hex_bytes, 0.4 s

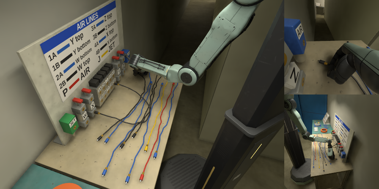R -30 746 1086, -32 90 31, 75 3 66, 0, tips 22 45 129, 25 63 131, 8 53 84, -14 49 75. Base. Camera 762, 0 66 76, 100 0 0

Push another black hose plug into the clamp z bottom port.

7A78DD7CA6727F3B36FEE8008008008008008008018017C280080D7CF800800800
